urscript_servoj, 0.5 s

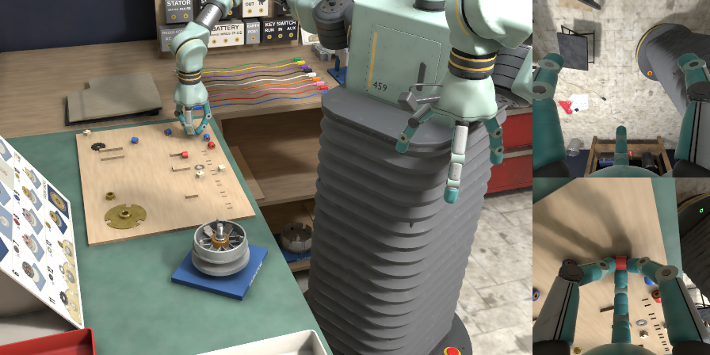R joints 65 106 -94 119 -119 73 76, 221 -545 808, 0 0 -100, -14 99 0, 7, tips 0 -15 146, 12 8 146, -5 3 145. L joints 128 53 -99 110 -107 128 -77, 401 271 1133, 0 0 -100, 0 -100 0, 142, tips 0 82 147, 71 -41 147, -71 -41 147. Torso joints 327. Base. Camera 1159 589 1601, -62 -57 -54, -68 73 2
servoj([1.1338, 1.8451, -1.6409, 2.0702, -2.0705, 1.2761, 1.3281]) # right
rq_move(242) # right
set_thumb([0.000, -0.015, 0.146]) # right
set_index([0.012, 0.008, 0.146]) # right
set_middle([-0.005, 0.003, 0.145]) # right
servoj([2.2274, 0.9181, -1.7209, 1.9236, -1.8635, 2.2323, -1.3370]) # left
rq_move(0) # left
set_thumb([0.000, 0.082, 0.147]) # left
set_index([0.071, -0.041, 0.147]) # left
set_middle([-0.071, -0.041, 0.147]) # left
set_torso([0.327])
set_base([0.000, 0.000, 0.0000])

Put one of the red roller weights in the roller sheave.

servoj([1.1865, 1.8726, -1.6111, 2.0876, -2.0696, 1.3705, 1.2740]) # right
rq_move(255) # right
set_thumb([0.000, -0.006, 0.142]) # right
set_index([0.002, -0.001, 0.140]) # right
set_middle([0.003, -0.001, 0.140]) # right
servoj([2.2230, 0.9200, -1.7199, 1.9281, -1.8641, 2.2280, -1.3324]) # left
set_torso([0.329])
